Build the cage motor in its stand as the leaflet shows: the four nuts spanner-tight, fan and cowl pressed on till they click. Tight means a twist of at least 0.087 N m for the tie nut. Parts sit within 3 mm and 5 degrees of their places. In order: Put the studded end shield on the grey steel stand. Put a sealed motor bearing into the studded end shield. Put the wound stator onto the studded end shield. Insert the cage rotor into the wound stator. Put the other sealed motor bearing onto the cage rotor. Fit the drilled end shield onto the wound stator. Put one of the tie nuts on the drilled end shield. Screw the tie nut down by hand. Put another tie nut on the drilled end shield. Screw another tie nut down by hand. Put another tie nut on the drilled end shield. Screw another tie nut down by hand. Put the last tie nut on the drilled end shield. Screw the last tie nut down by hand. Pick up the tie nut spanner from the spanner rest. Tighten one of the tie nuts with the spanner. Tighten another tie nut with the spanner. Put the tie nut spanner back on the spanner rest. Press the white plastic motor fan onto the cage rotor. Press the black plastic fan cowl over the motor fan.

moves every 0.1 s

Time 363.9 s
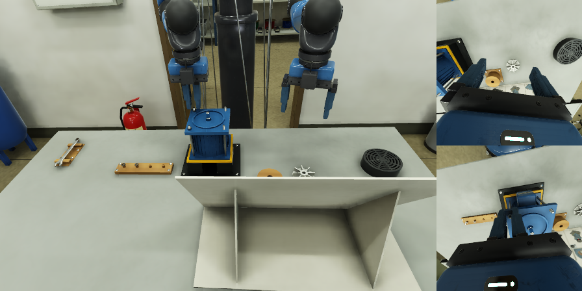C539 R479591409501600500600499496016e461546486 L552592395499600499592500462094e565545473

R498499500500475500500
R498499500500475500500
R498500500500475500500
R497500499500475500500
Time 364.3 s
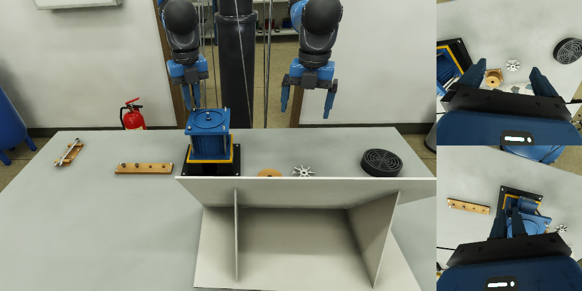C539 R478591409501600500592499539016e461546486 L552592395499600499592500462094e565545473

R498500499500475500500
R499499499500475500500
R499499499500475500500
R498500499500476500500
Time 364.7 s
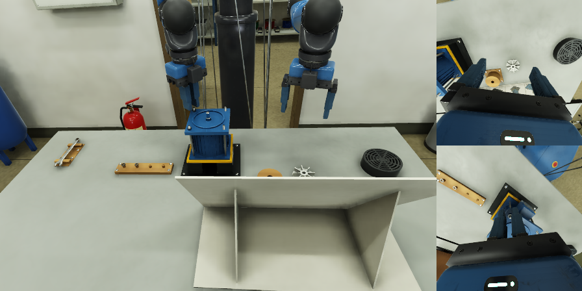C539 R477591409500600501570499571016e461546486 L552592395499600499592500462094e565545473

R498500499500476500500
R499499499500475500500
R499500498500475500500
R499500498500475500500
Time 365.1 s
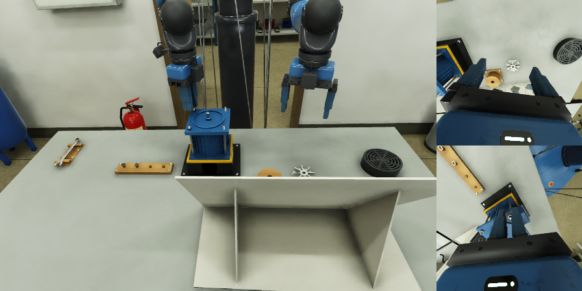C539 R477591408500600501539499592016e461546485 L552592395499600499592500462094e565545473

R500500499500475500500
R500500499500475500500
R500500499500475500500
R500500499500475500500
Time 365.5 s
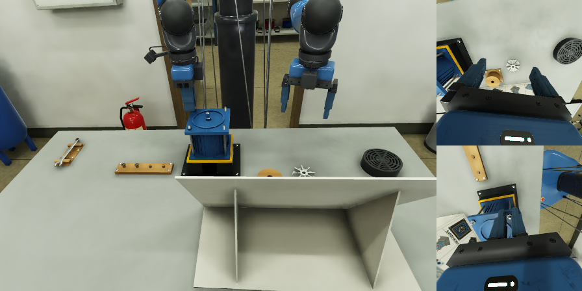C539 R476591407500600501501499600016e461546484 L552592395499600499592500462094e565545473

R501500498500475500500
R501500498499475500500
R501499498500476500500
R501499499500476500500
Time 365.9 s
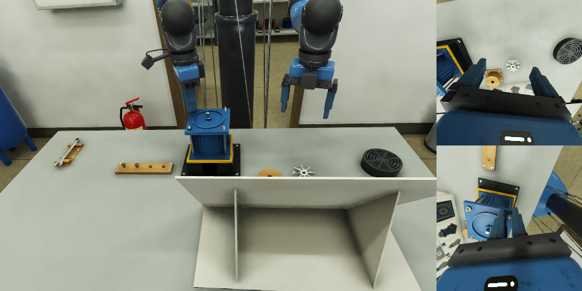C539 R477591406500600501464499593016e461546484 L552592395499600499592500462094e565545473

R501500499500478500500
R501500499500483500500
R501501499500489500500
R500502499500494500500
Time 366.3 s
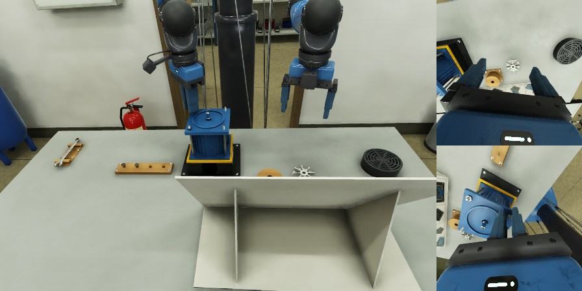C539 R477592406499600501443499582016e462546483 L552592395499600499592500462094e565545473

R500503500
R500503500
R500502500500500500500
hold
hold
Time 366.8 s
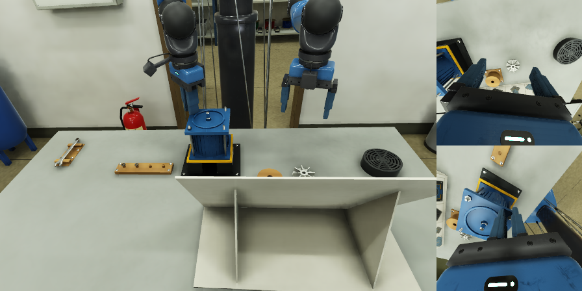C539 R477593406499600501442499582015e462546483 L552592395499600499592500462094e565545473

R500500501500500500497
R500500501500500500496
hold
hold
R500500500500500500497
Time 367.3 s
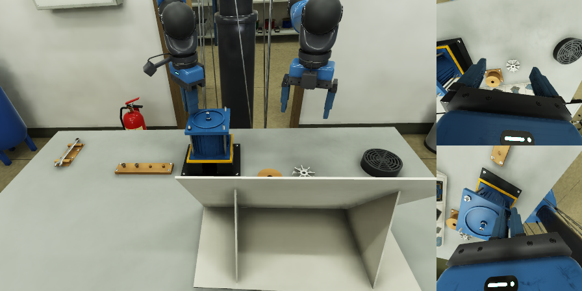C539 R477593406499600501442499582011e462546483 L552592395499600499592500462094e565545473

hold
hold
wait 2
R500500500500500500496
R500500500500500500509
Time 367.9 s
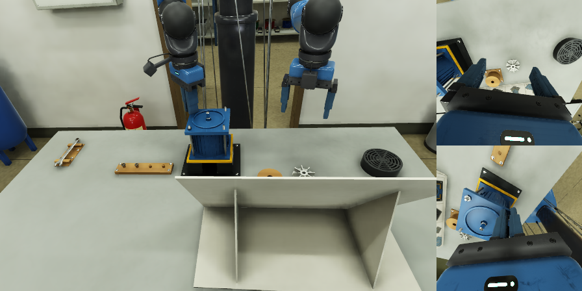C539 R477593406499600501442499582009e462546483 L552592395499600499592500462094e565545473

hold
hold
hold
hold
hold
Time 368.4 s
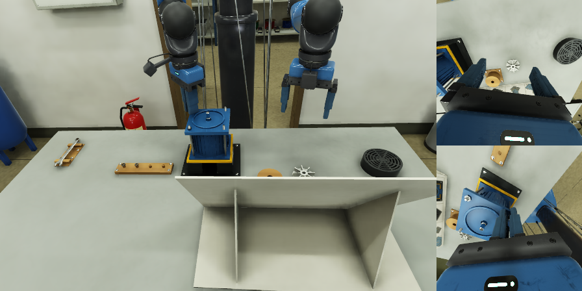C539 R477593406499600501442499582010e462546483 L552592395499600499592500462094e565545473

R500500500500505500500
R499500501500511500500
R499500501500516500500
R499500501500520500509
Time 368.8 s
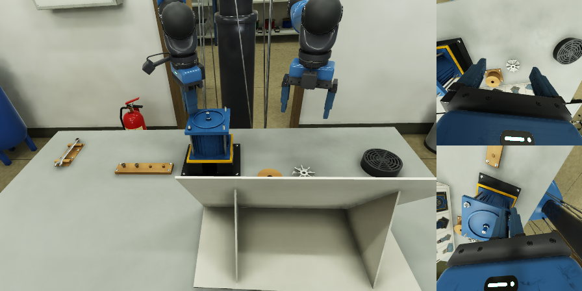C539 R477593406500600501455499589010e461546484 L552592395499600499592500462094e565545473

R500499501500522500500
R500499502500523500500
R500500502500523500509
R500500502500523500500
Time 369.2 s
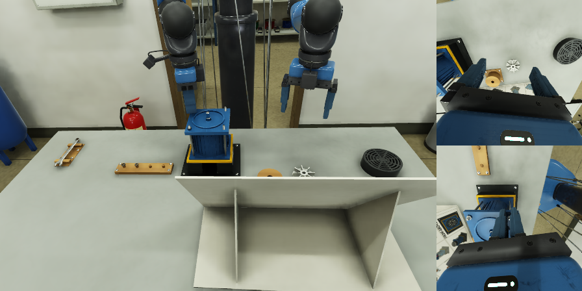C539 R477593407500600501493499600011e461546484 L552592395499600499592500462094e565545473

R500500502500522500500
R500500502500522500500
R500500502500522500500
R500500502500523500500
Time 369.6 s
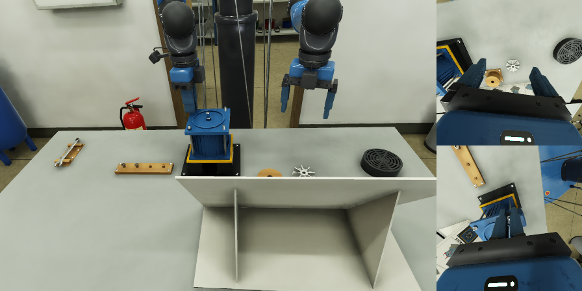C539 R477593408500600500523500597011e461546485 L552592395499600499592500462094e565545473

R500500502500523500500
R500500502500522500500
R500500501500522500500
R501499501500522500500
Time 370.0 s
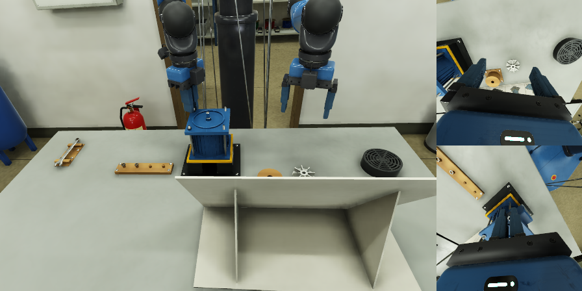C539 R477593409500600500558499581011e461546486 L552592395499600499592500462094e565545473

R502499501500522500500
R502500501500522500500
R502500500500518500500
R501499500500512500500
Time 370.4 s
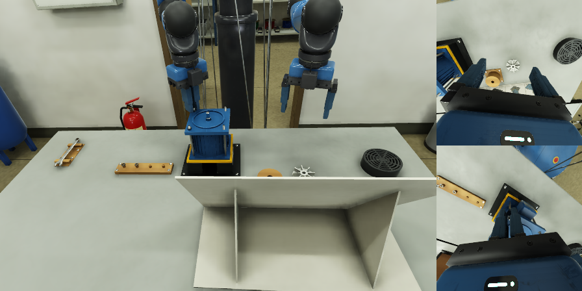C539 R478593409500600500580500561011e461546486 L552592395499600499592500462094e565545473

R501499500500506500509
hold
hold
R500500500500500499500
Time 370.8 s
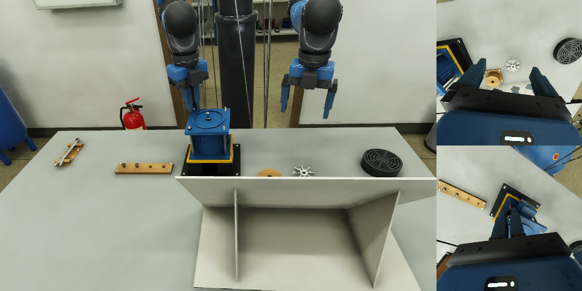C539 R478593409500600500582500558011e461546486 L552592395499600499592500462094e565545473

hold
hold
R500500500500500501514
R500500500500500500511
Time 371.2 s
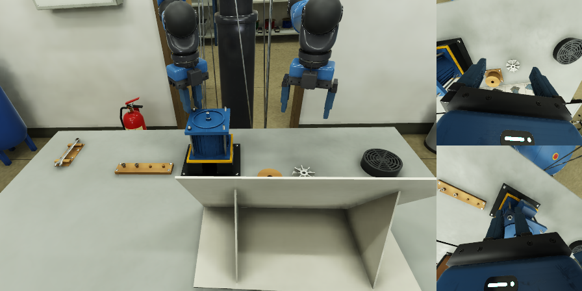C539 R478593409500600500582500558025e461546486 L552592395499600499592500462094e565545473

R500499500500500500500
hold
hold
hold
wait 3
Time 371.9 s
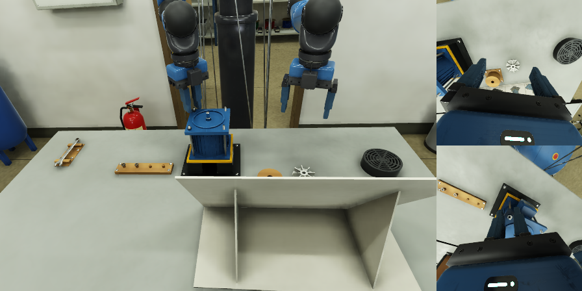C539 R478593409500600500582500558022e461546486 L552592395499600499592500462094e565545473

R500498500
R500495500
R500493500
R501491499500502500500
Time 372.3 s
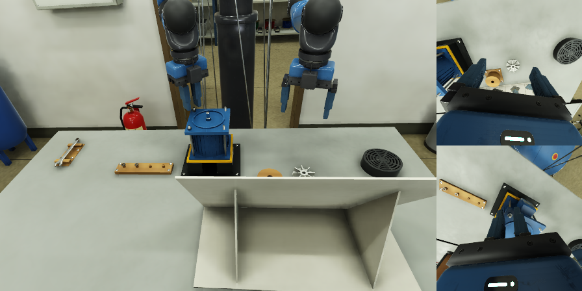C539 R478591409500600500582500557022e461546486 L552592395499600499592500462094e565545473

R502491497500504500500
R503494494500508500500
R504496491500511500500
R503498492500511500500
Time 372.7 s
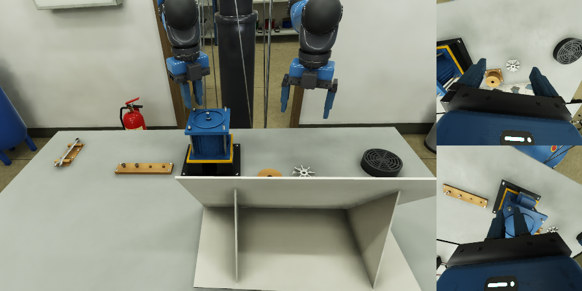C539 R479588405500600500589500546022e462546482 L552592395499600499592500462094e565545473

R502498494500509500500
R501499496500506500500
R501499498500504500500
R500500499
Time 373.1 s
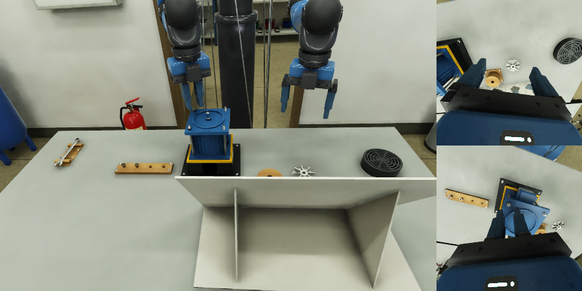C539 R480588404500600500592500538022e462546480 L552592395499600499592500462094e565545473

hold
hold
hold
R498499499500501500500
R495499499500502500500
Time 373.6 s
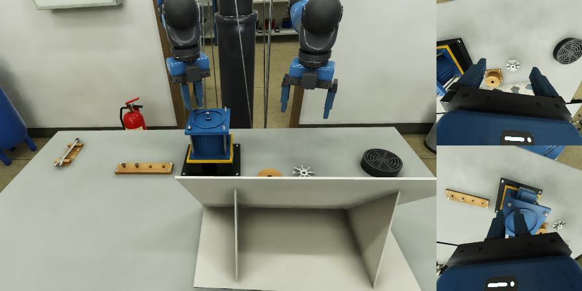C539 R479588404500600500593500537022e462546480 L552592395499600499592500462094e565545473

R489500497500504500500
R483500494500507500500
R478499492500509500500
R474498490500511500500
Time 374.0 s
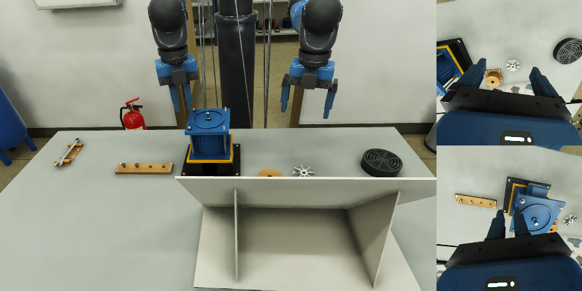C539 R471588401501600500596499526022e462545479 L552592395499600499592500462094e565545473

R471498489500512500500
R470498489500512500500
R470500489500511500500
R471504489500510501500
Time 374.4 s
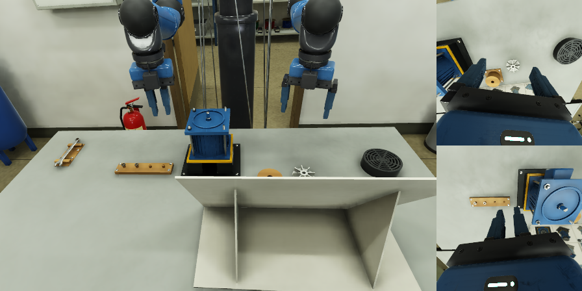C539 R458588395501600500600499509022e459545474 L552592395499600499592500462094e565545473

R473510490500508501500
R475515492500506500500
R477518493499504500500
R477520493499503501500
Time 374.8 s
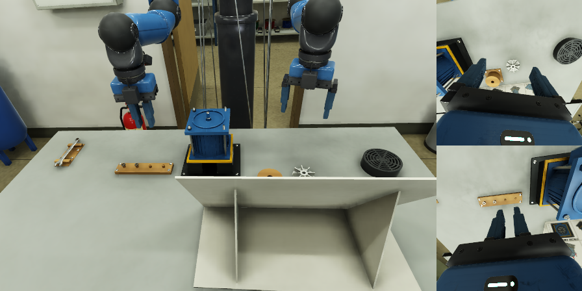C539 R447595392501600500600499500022e457544471 L552592395499600499592500462094e565545473

R477520493500503501500
R478519493500504500500
R479519493500504500500
R482519494500503500500
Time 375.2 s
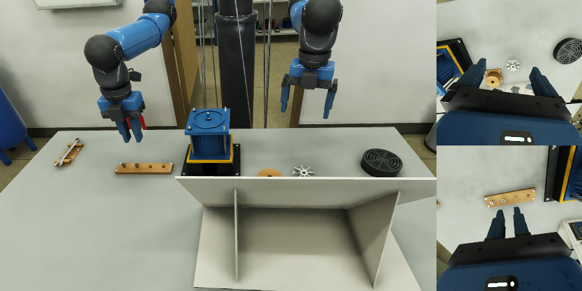C539 R437604389501600501600499495022e454542467 L552592395499600499592500462094e565545473

R488522495
R494526497499501501500
R497530498
R499530498
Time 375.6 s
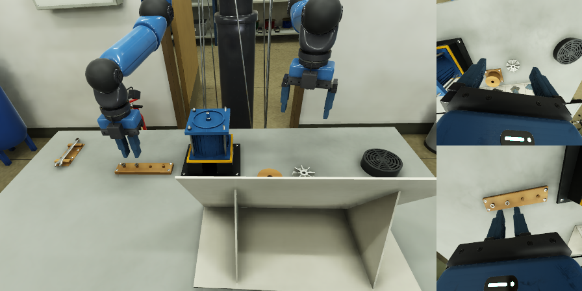C539 R434616387501600500600499493022e452541463 L552592395499600499592500462094e565545473

R499526498
R498519499
R498512500
R499507501
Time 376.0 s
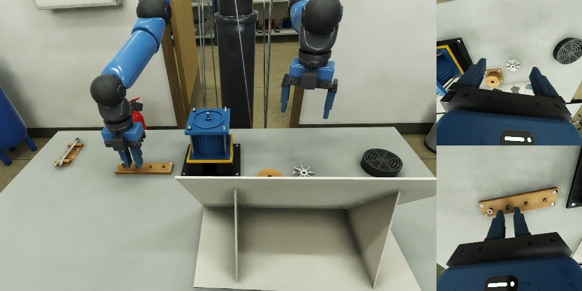C539 R434624387500600500600500493022e451540460 L552592395499600499592500462094e565545473

R500503501
hold
hold
R500500500
R500502499
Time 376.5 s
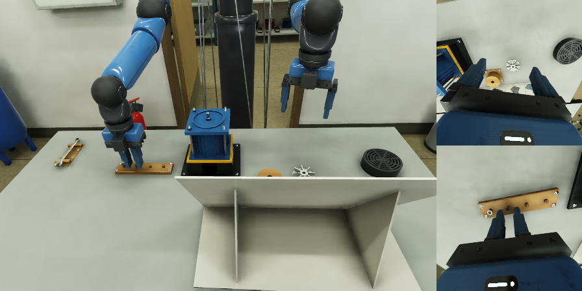C539 R434624387500600500600500493022e451540460 L552592395499600499592500462094e565545473

R500503499
R500503500
R500503500
R500503500
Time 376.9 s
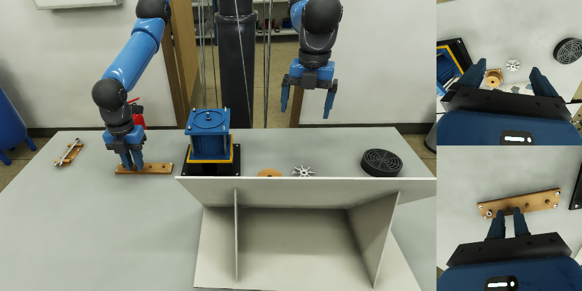C539 R434626386500600500600500493022e451540459 L552592395499600499592500462094e565545473

R499502500
R499501500
hold
hold
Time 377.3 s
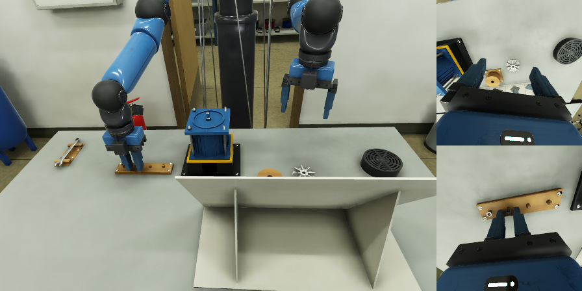C539 R433627386500600500600500493022e451539459 L552592395499600499592500462094e565545473

R501501500500500500497
hold
R500501500
R500500500500500500497
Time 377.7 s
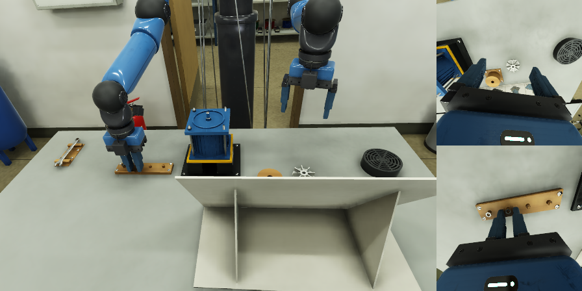C539 R434627386500600500600500493016e451539459 L552592395499600499592500462094e565545473

hold
R500500500500500500497
hold
R500500500500500500497
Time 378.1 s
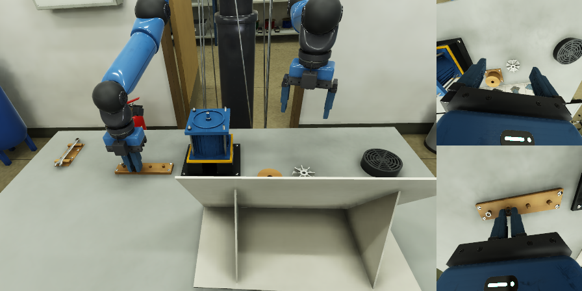C539 R434627386500600500600500493010e451539458 L552592395499600499592500462094e565545473

hold
R500500501500500500497
hold
R500499500
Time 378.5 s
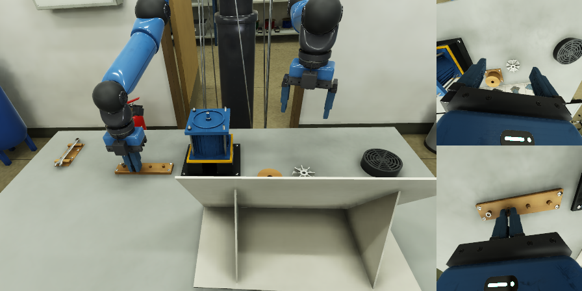C539 R434627386500600500600500493009e451539458 L552592395499600499592500462094e565545473

R500497500
R500494499
R500490500
R499485500
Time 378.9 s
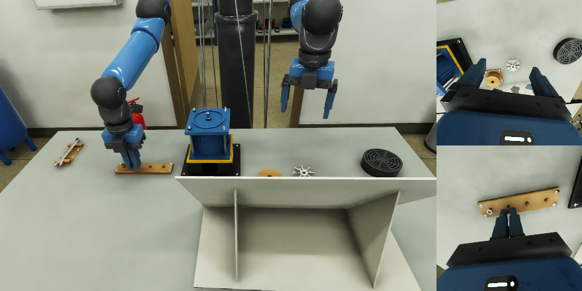C539 R434624386500600500600500493009e451540459 L552592395499600499592500462094e565545473

R500480501
R501476501500499500500
R504477502500494500500
R507480501500489500500
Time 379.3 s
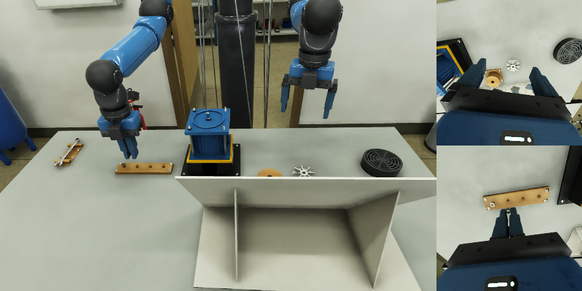C539 R435614387500600499600500500009e452541463 L552592395499600499592500462094e565545473

R509483501501485500500
R510485500501483500500
R510486499500483499500
R510487499500483499500
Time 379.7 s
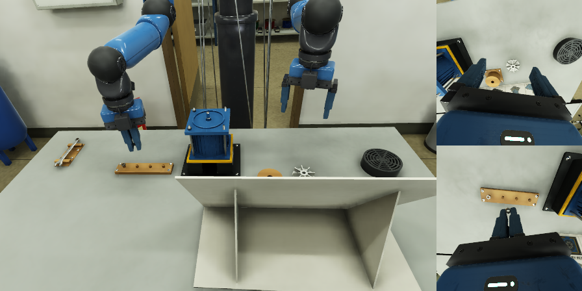C539 R439607386501600500597499525009e454542465 L552592395499600499592500462094e565545473

R510486500500482500500
R510485500500482500500
R510484500500483500500
R510484499500483500500
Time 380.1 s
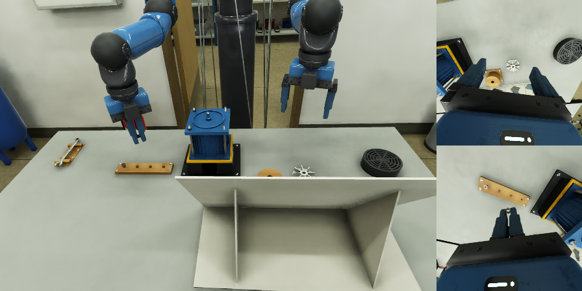C539 R443601386501600500586500550009e455542466 L552592395499600499592500462094e565545473

R510485499500482500500
R510486499500482500500
R509486500501483500500
R508486500501483500500
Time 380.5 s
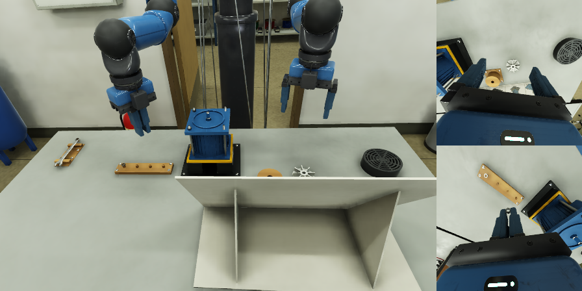C539 R448594386500600501570499572009e456542465 L552592395499600499592500462094e565545473

R509486500500482500500
R510486500500482500500
R511486500500483500500
R512486500500483500500
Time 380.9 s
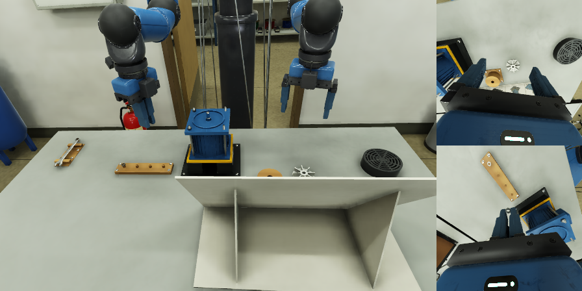C539 R452588386500600500548500588009e457542465 L552592395499600499592500462094e565545473

R515489500500483500500
R519493500500483500500
R524497499500484500500
R528500499500484499500
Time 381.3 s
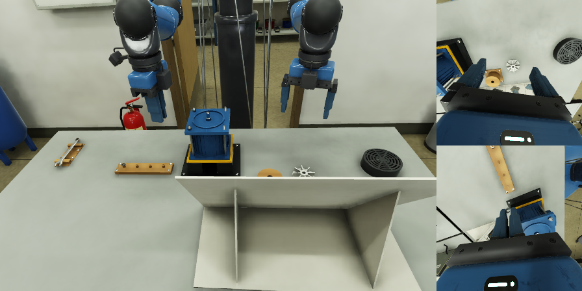C539 R461585386500600500524500597009e460542464 L552592395499600499592500462094e565545473

R529499498500484499500
R529498498500484500500
R528498499500484500500
R527499500500484500500
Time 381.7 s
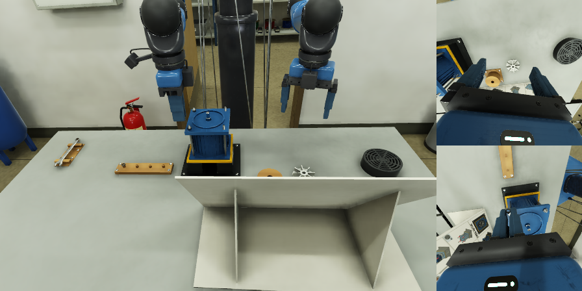C539 R474585385500600500498500600009e463541463 L552592395499600499592500462094e565545473

R528500501500484500500
R529500500500484500500
R529500500500484499500
R529499500500484499500
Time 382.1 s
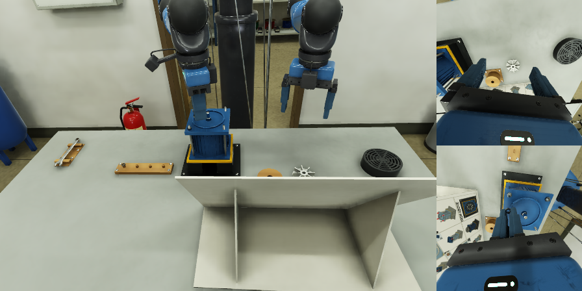C539 R487585385500600501474499596009e467541462 L552592395499600499592500462094e565545473

R528498500500484500500
R527498500500484500500
R525500500500485500500
R523503500500486500500
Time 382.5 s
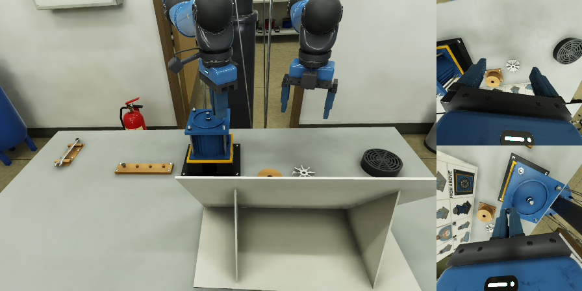C539 R499585385499600500452499587009e471539460 L552592395499600499592500462094e565545473

R514508500500489499500
R505512500500493499500
R501510500500496500500
R500506501500498500500
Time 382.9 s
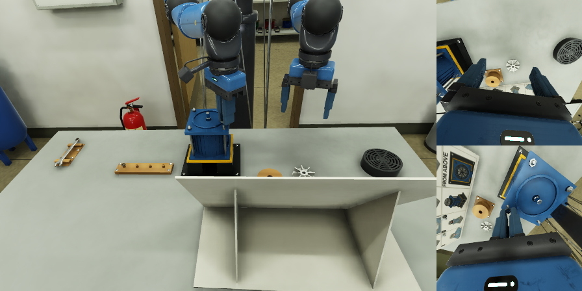C539 R501589385499600501443499582009e473539459 L552592395499600499592500462094e565545473

hold
hold
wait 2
R500500500500499500500
R500501500
